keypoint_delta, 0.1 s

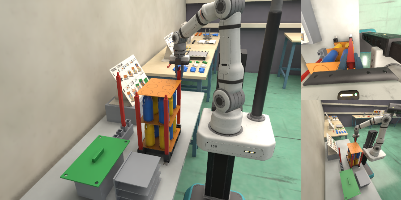R 153 461 1280, 0 100 0, 95 0 -32, 19. Base. Camera 868, -2 43 90, 100 5 0

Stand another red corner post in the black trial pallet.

R500506500505499498494499502 B500500500
